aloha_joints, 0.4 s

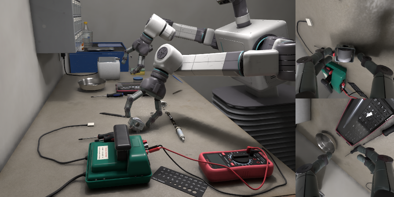R joints 123 25 -93 109 69 -96 -49, 701 -59 141, 50 -19 -85, -53 71 -47, 62, tips 0 -40 146, 12 39 146, -12 39 146. L joints 124 63 -110 120 57 -78 63, 709 346 44, 48 26 -84, -88 6 -48, 62, tips 0 40 145, 12 -39 147, -12 -39 147. Torso joints 79. Camera 815 1089 381, -17 -93 -33, -98 17 2
[2.160, 1.097, -1.912, 2.092, 0.989, -1.364, 1.103, 0.49, 0.000, 0.040, 0.145, 0.012, -0.039, 0.147, -0.012, -0.039, 0.147, 2.151, 0.445, -1.622, 1.899, 1.199, -1.676, -0.862, 0.49, 0.000, -0.040, 0.146, 0.012, 0.039, 0.146, -0.012, 0.039, 0.146, 0.079]

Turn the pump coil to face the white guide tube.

[2.141, 1.088, -1.917, 2.067, 0.974, -1.343, 1.100, 0.49, 0.000, 0.040, 0.146, 0.012, -0.038, 0.147, -0.012, -0.039, 0.147, 2.151, 0.445, -1.622, 1.899, 1.199, -1.676, -0.862, 0.49, 0.000, -0.040, 0.146, 0.012, 0.039, 0.146, -0.012, 0.039, 0.146, 0.080]
